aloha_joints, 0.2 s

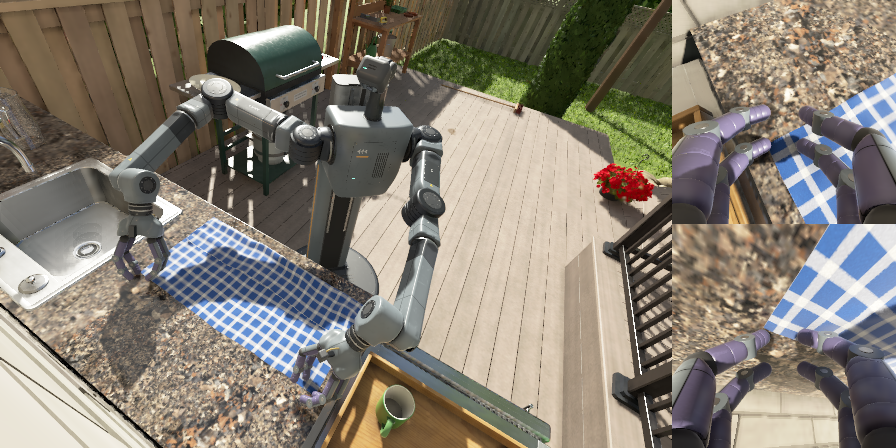R joints 75 135 -93 100 -64 46 57, 342 -758 30, 52 -11 -85, 22 97 1, 31, tips 22 -25 176, 22 25 176, -22 25 176, -22 -26 176. L joints 81 -20 -78 17 -79 58 -138, 756 -344 31, 16 -60 -79, -97 -26 1, 32, tips 22 26 176, 22 -26 176, -22 -25 176, -22 25 176. Torso joints 587. Camera 1010 -460 864, -66 28 -69, 26 96 14
[1.418, -0.342, -1.364, 0.288, -1.377, 1.014, -2.406, 0.21, 0.022, 0.026, 0.176, 0.022, -0.026, 0.176, -0.022, -0.025, 0.176, -0.022, 0.025, 0.176, 1.309, 2.351, -1.631, 1.737, -1.117, 0.802, 0.999, 0.20, 0.022, -0.025, 0.176, 0.022, 0.025, 0.176, -0.022, 0.025, 0.176, -0.022, -0.026, 0.176, 0.587]

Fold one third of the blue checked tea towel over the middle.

[1.415, -0.354, -1.362, 0.267, -1.375, 1.014, -2.420, 0.21, 0.022, 0.025, 0.176, 0.022, -0.025, 0.176, -0.022, -0.026, 0.176, -0.022, 0.025, 0.176, 1.309, 2.345, -1.638, 1.732, -1.117, 0.798, 0.997, 0.21, 0.022, -0.025, 0.176, 0.022, 0.025, 0.176, -0.022, 0.026, 0.176, -0.022, -0.026, 0.176, 0.587]
